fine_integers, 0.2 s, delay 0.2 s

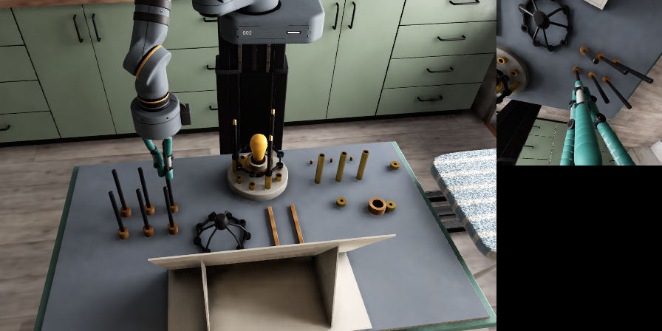R 545 -228 150, 0 0 -100, 92 -38 0, 9. Base. Camera 1279 -61 863, -72 3 -69, 3 100 1
54458,-22842,14982,26111,17452,-62,858,0,0,0

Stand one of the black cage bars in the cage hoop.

54487,-22855,19430,26100,17453,-48,601,0,-4,0
